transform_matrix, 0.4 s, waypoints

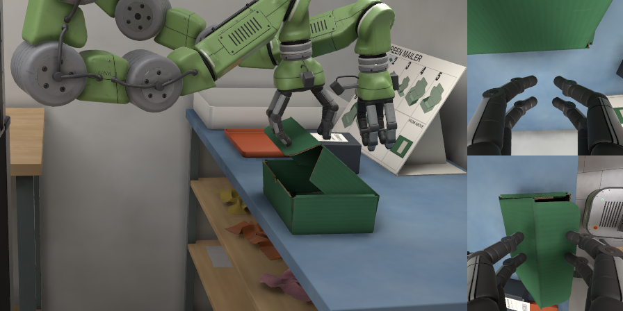R 512 -55 175, 17 1 -98, -98 -4 -18, 60, tips 19 -38 147, 18 38 146, -18 38 146, -18 -38 147. L 690 33 140, 15 -1 -99, 3 100 -1, 23, tips 19 20 146, 18 -20 146, -18 -20 147, -18 19 146. Base. Camera 162 -1470 531, 15 95 -27, 99 -14 5
right matrix: 0.046 -0.984 0.175 0.512 -0.999 -0.045 0.009 -0.055 -0.001 -0.175 -0.985 0.175; gripper: 0.060; thumb: 0.019 -0.038 0.147; index: 0.018 0.038 0.146; middle: -0.018 0.038 0.146; ring: -0.018 -0.038 0.147
left matrix: -0.988 0.031 0.151 0.690 0.030 1.000 -0.011 0.033 -0.151 -0.006 -0.988 0.140; gripper: 0.023; thumb: 0.019 0.020 0.146; index: 0.018 -0.020 0.146; middle: -0.018 -0.020 0.147; ring: -0.018 0.019 0.146
base: 0.000 0.000 0.000

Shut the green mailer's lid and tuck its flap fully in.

right matrix: 0.046 -0.984 0.172 0.508 -0.999 -0.045 0.011 -0.055 -0.003 -0.172 -0.985 0.165; gripper: 0.061; index: 0.018 0.039 0.146; middle: -0.018 0.037 0.147
left matrix: -0.989 -0.042 0.142 0.693 -0.042 0.999 0.005 0.016 -0.142 -0.001 -0.990 0.129; middle: -0.018 -0.020 0.146; ring: -0.018 0.020 0.146
